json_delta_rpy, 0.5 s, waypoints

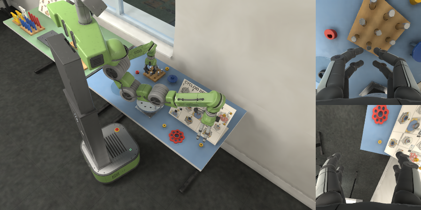R 371 -648 345, 0 0 -100, 87 49 0, 126, tips 18 -74 147, 18 74 147, -18 74 147, -18 -74 147. L 527 133 84, -1 0 -100, 71 -71 0, 23, tips 19 19 147, 18 -20 147, -18 -19 147, -18 19 146. Base. Camera -302 -1072 1462, 38 50 -78, 82 -57 4

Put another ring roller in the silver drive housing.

{"right": {"position": {"x": 0.4, "y": 0.2, "z": 0.0}}, "left": {"position": {"x": 0.0, "y": -1.5, "z": -26.3}, "rotation": {"roll": 0.0, "pitch": -0.2, "yaw": 0.0}, "thumb": {"thumb_x": 0.0, "thumb_y": 0.4, "thumb_z": -0.3}, "index": {"index_x": 0.0, "index_y": -0.1, "index_z": 0.2}, "middle": {"middle_x": 0.0, "middle_y": 0.2, "middle_z": -0.1}, "ring": {"ring_x": 0.0, "ring_y": -0.1, "ring_z": 0.1}}, "base": {"forward": -0.1, "left": -0.2, "turn_left": 0.0}}
